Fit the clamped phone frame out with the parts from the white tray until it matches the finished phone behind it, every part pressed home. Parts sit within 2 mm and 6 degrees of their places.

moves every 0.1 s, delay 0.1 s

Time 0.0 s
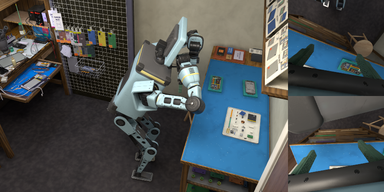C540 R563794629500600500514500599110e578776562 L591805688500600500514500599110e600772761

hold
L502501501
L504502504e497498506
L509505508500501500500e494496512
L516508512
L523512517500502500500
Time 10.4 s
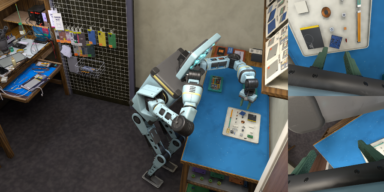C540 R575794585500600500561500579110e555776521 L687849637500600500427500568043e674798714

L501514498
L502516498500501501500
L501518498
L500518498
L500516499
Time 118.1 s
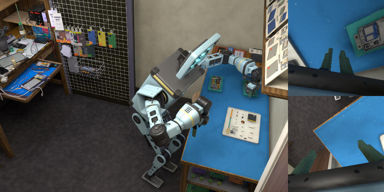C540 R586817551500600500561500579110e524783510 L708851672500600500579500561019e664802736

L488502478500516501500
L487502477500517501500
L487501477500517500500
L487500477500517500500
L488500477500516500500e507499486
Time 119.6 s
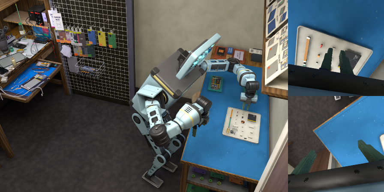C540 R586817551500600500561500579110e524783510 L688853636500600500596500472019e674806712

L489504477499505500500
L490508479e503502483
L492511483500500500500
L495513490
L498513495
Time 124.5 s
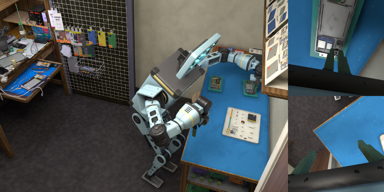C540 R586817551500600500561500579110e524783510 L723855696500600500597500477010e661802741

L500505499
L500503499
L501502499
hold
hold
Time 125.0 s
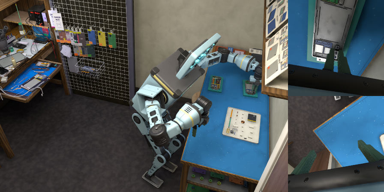C540 R586817551500600500561500579110e524783510 L723858696500600500597500477010e661802741

hold
L499500500
L499501500
hold
L500501500
L500501500
hold
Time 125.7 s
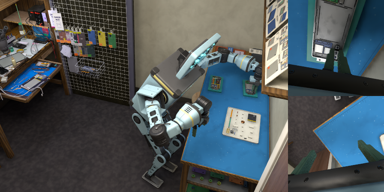C540 R586817551500600500561500579110e524783510 L723858696500600500597500477010e661802741

hold
hold
L500500500500500500505
hold
hold
hold
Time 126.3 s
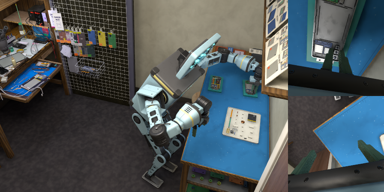C540 R586817551500600500561500579110e524783510 L723858696500600500597500477015e661802741

hold
hold
L500499500
L500496500
L500495500500500500495
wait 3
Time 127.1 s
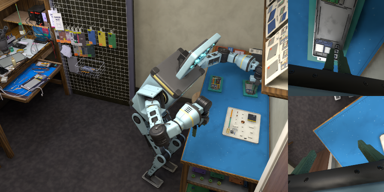C540 R586817551500600500561500579110e524783510 L723857696500600500597500477010e661802741

L500500500500500500490
hold
hold
hold
L500501500
L500502499
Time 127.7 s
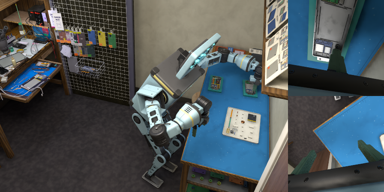C540 R586817551500600500561500579110e524783510 L723857696500600500597500477000e661802741

L500502499
L500502500
hold
L501502500
L501502500
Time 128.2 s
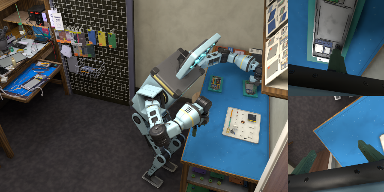C540 R586817551500600500561500579110e524783510 L723858696500600500597500477000e661802741

L500502500
L500503499
Le500497500
L500504499
hold
L500505499
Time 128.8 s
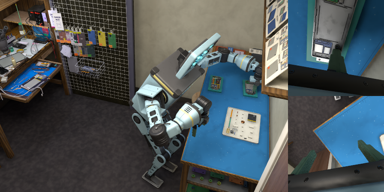C540 R586817551500600500561500579110e524783510 L723858696500600500597500477000e661802741

hold
L501501500
L500501500
hold
hold
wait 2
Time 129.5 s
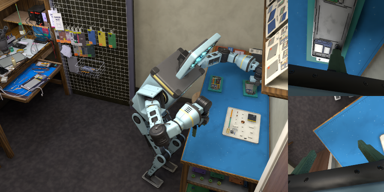C540 R586817551500600500561500579110e524783510 L723858696500600500597500477000e661802741

L500497499
L499492499499500500515
L497483496
L492479491500501500500
L482485478
L474494466500502500500
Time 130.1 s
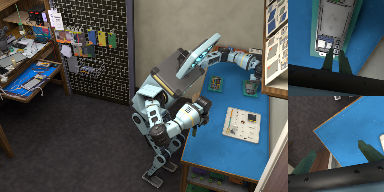C540 R586817551500600500561500579110e524783510 L722852694500600500597500477015e661800741

L468500460500503500500
L466502460500503501500
L465501459500503501500
L465501459500503501500
L466501460e510501484
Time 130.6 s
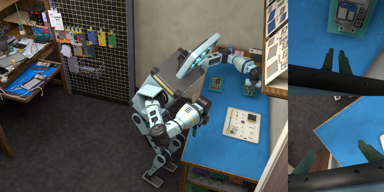C540 R586817551500600500561500579110e524783510 L705851674500600500596500472015e663802738

L468501461499502500500
L469500460499503500500
L468501459500503501500
L469503458500503501500
L470504458500503500500
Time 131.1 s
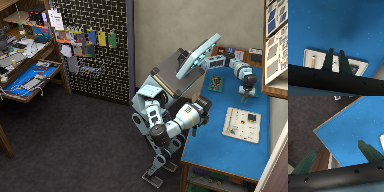C540 R586817551500600500561500579110e524783510 L688851652500600500595500468015e669804726

L473506459
L478508462
L485514472
L491518482e502506485
L496516492
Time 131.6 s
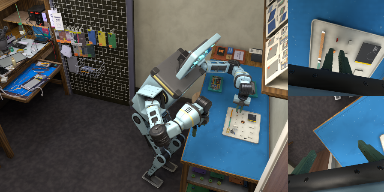C540 R586817550500600500561500579110e524783510 L675855631500600500594500466015e674809708

L498510498
L499506500
L500503500
hold
hold
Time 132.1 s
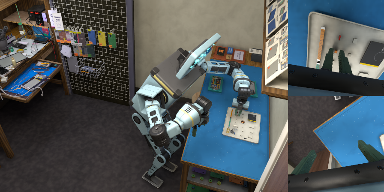C540 R586817551500600500561500579110e524783510 L674861629500600500594500465015e674811706

hold
L500501500
L500503500
hold
hold
hold
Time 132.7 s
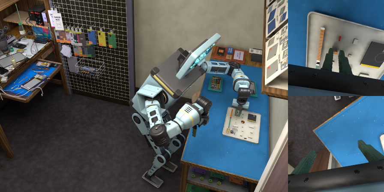C540 R586817551500600500561500579110e524783510 L674862629500600500594500465015e674811707

L500500500500500500497
hold
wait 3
L500500500500500500497
hold
L500500500500500500497
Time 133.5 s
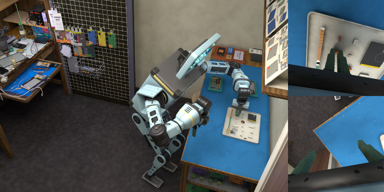C540 R586817551500600500561500579110e524783510 L674862629500600500594500465008e674811707

hold
hold
hold
hold
L499496500
L499491501
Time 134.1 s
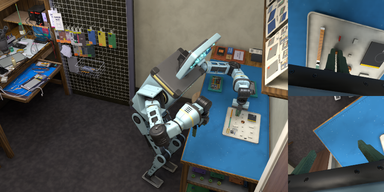C540 R586817551500600500561500579110e524783510 L674862629500600500594500465006e674811707

L500483502
L502478506
L512481518500499500500
L522489530500498500500
L528496536500497501500
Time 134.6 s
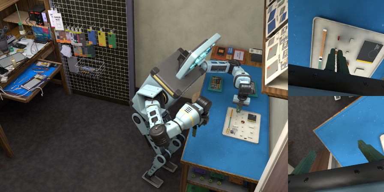C540 R586817550500600500561500579110e524783510 L676853633500600500594500466006e674808710

L529500536500497501500
L529501536500498500500
L528500537500498499500e489491529
L527499538500497500500
L527498539500497500500
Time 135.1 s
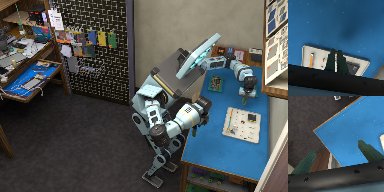C540 R586817551500600500561500579110e524783510 L691852653500600499595500470006e669805727

L526501540501497500500
L527502540
L527500540500498500500
L528497541500497499500
L527498540
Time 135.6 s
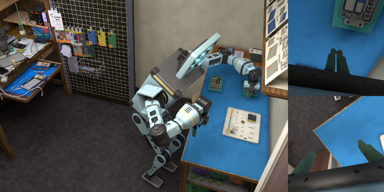C540 R586817551500600500561500579110e524783510 L705852674499600500597501475006e663802738

L526501537500498500500
L521507528500499500500
L514513517
L507513509
L502509503
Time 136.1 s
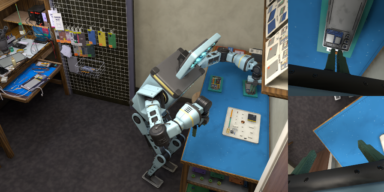C540 R586817551500600500561500579110e524783510 L717855691499600499597500477006e659801743

L500505501
L500504500
hold
hold
hold
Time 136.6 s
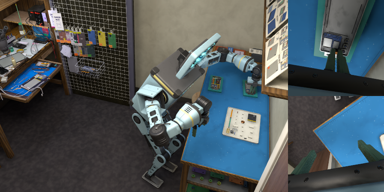C540 R586817551500600500561500579110e524783510 L718858692500600500597500477006e659802743

L499501500
L499502501
L500502501
hold
L500501500
hold
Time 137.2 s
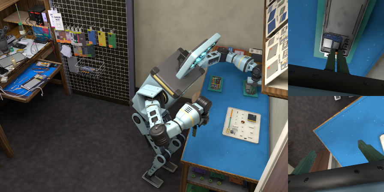C540 R586817551500600500561500579110e524783510 L717858692500600500597500477006e659802743

hold
L500501500500500500505
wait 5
L500500500
L500498500
L500497500500500500489
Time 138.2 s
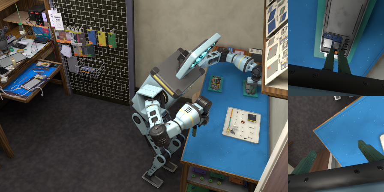C540 R586817551500600500561500579110e524783510 L717858692500600500597500477011e659802743

L501498502
L501499504
L501500504
L500501503
L500502501
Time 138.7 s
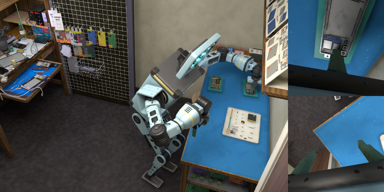C540 R586817551500600500561500579110e524783510 L718858694500600499597500478000e659801744

L500502500
L500502500
L500502500
L500502500
L500502500
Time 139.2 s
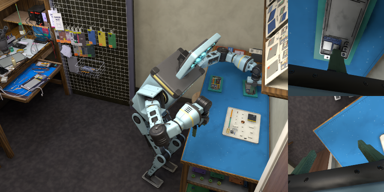C540 R586817551500600500561500579110e524783510 L718859694500600499597500477000e659802744

hold
L500503500
L500504500
L500505500
L499506501
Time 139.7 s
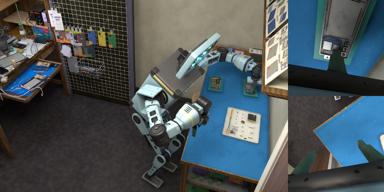C540 R586817551500600500561500579110e524783510 L718859694500600499597500478000e659802744

hold
L500501500
hold
hold
hold
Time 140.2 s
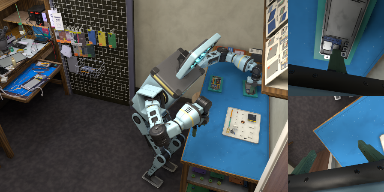C540 R586817551500600500561500579110e524783510 L718859694500600499597500477000e659802744

hold
hold
L500497501
L500492500
L499484495
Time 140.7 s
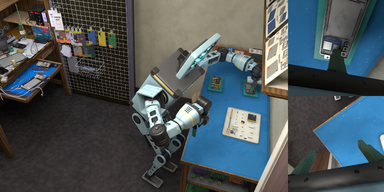C540 R586817551500600500561500579110e524783510 L718858694500600500597500477000e659802744

L497480488500500500522
L491486475
L486495462
L483500454500499500500
L482501452
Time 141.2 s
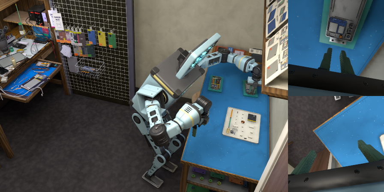C540 R586817551500600500561500579110e524783510 L713852681500600499597500478022e661802740

L482501451
L483501451500499500500e515505470
L483501452
L483501453
L482501453
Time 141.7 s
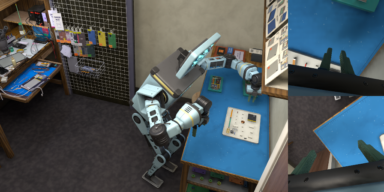C540 R586817551500600500561500579110e524782510 L704852655500600500598500479022e669805726

L482500452500499500500
L483501451e510503460
L483502450
L483502452
L481502453500499500500
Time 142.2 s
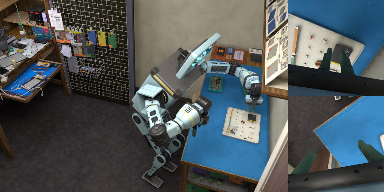C540 R586817551500600500561500579110e524783510 L695853629500600500598500480022e675808705

L481502453
L481502452
L481502451500499500500e496499454
L481502449
L482502450
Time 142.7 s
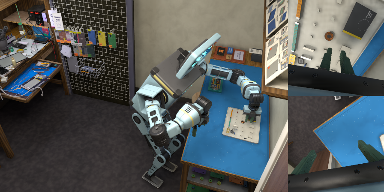C540 R586817551500600500561500579110e524783510 L685854603500600501598500482022e675810680

L482502452499500500500
L482503455
L482504459
L487510469
L492515480
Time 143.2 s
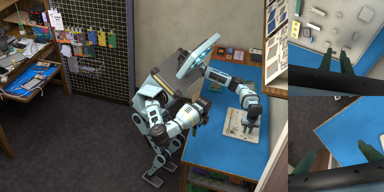C540 R586817551500600500561500579110e524783510 L676855578499600500598501482022e668810656

L497515492
L500510498
L501506500
L500503500
hold
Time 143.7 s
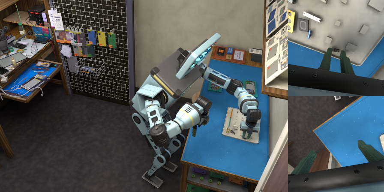C540 R586817551500600500561500579110e524783510 L675861575500600500598500482022e665812651

hold
hold
L502501500
L503502499
L502504500e501498500
L501504500
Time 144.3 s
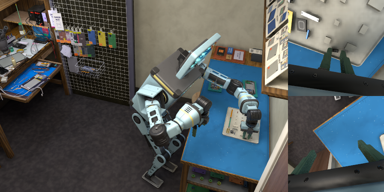C540 R586817551500600500561500579110e524783510 L675862575500600500598500482022e664813651

L501504500
L500504500
hold
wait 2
L499500501
L498500502
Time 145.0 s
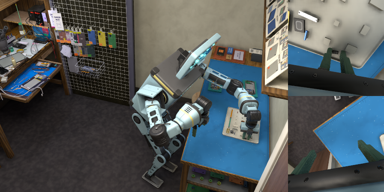C540 R586817551500600500561500579110e524783510 L676864575500600500598500482022e665813651

L499500502500499499500
hold
L500500500500500500500
hold
hold
L500500500500500500497
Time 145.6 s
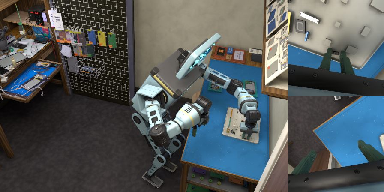C540 R586817551500600500561500579110e524783510 L675864576500600500599500483022e665813652

hold
L500500500500500500497
hold
L500500500500500500497
hold
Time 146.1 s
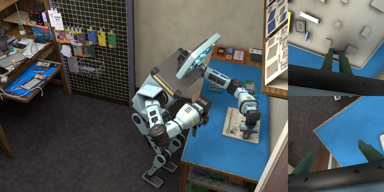C540 R586817551500600500561500579110e524783510 L675864576500600500599500483016e665813652

hold
hold
L501495501
L501490501
L501480501
L501474504
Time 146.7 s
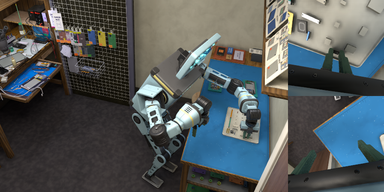C540 R586817551500600500561500579110e524783510 L675861576500600500598500483015e665812652

L504475517
L509483531500501500500
L513491542
L515496547e516500546
L515499548500501501500
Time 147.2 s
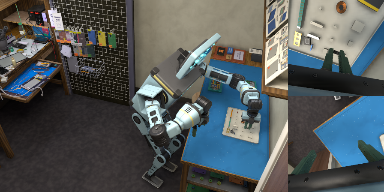C540 R586817551500600500561500579110e524783510 L679851590501600500598499482015e671809664

L514500548
L515502549
L516501550501501500500
L516502550
L516502550e499496548
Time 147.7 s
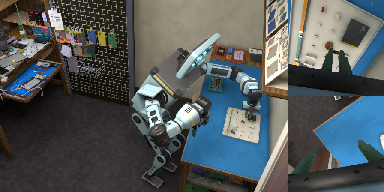C540 R586817551500600500561500579110e524783510 L687852617500600500598500480015e676810689

L516502549
L516502548500501501500
L517502548
L517501548500501500500
L517501549
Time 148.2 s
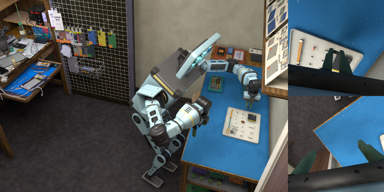C540 R586817551500600500561500579110e524783510 L696852643500600499598500479015e673808714

L518500550501501500500
L517498551
L515497551
L515498551
L515500549500501500500
